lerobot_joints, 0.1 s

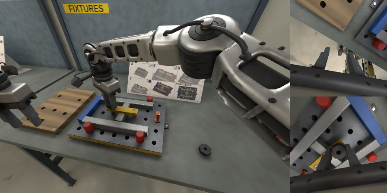R joints 108 -14 -115 52 -58 79 106, 486 100 90, 0 0 -100, 73 68 0, 36. L joints 100 73 -85 115 99 -102 -136, 375 323 132, 0 0 -100, 2 -100 0, 46. Torso joints 356. Base. Head -6 37. Camera 127 -9 393, 79 -8 -61, -10 -100 0
{"right_j1.pos": 108.3, "right_j2.pos": -13.5, "right_j3.pos": -114.9, "right_j4.pos": 52.2, "right_j5.pos": -57.7, "right_j6.pos": 79.4, "right_j7.pos": 105.9, "right_grip.pos": 33, "left_j1.pos": 99.7, "left_j2.pos": 72.6, "left_j3.pos": -85.0, "left_j4.pos": 114.7, "left_j5.pos": 98.7, "left_j6.pos": -101.8, "left_j7.pos": -135.6, "left_grip.pos": 42, "t1.pos": 355.7, "forward.pos": 0.0, "left.pos": 0.0, "turn_left.pos": 0.0, "pan.pos": -5.7, "tilt.pos": 37.2}

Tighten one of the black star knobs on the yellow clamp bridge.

{"right_j1.pos": 109.7, "right_j2.pos": -14.2, "right_j3.pos": -117.5, "right_j4.pos": 52.5, "right_j5.pos": -54.6, "right_j6.pos": 78.1, "right_j7.pos": 132.7, "right_grip.pos": 22, "left_j1.pos": 99.7, "left_j2.pos": 72.6, "left_j3.pos": -85.0, "left_j4.pos": 114.8, "left_j5.pos": 98.8, "left_j6.pos": -101.8, "left_j7.pos": -135.5, "left_grip.pos": 42, "t1.pos": 355.7, "forward.pos": 0.1, "left.pos": 0.0, "turn_left.pos": 0.0, "pan.pos": -5.7, "tilt.pos": 37.2}
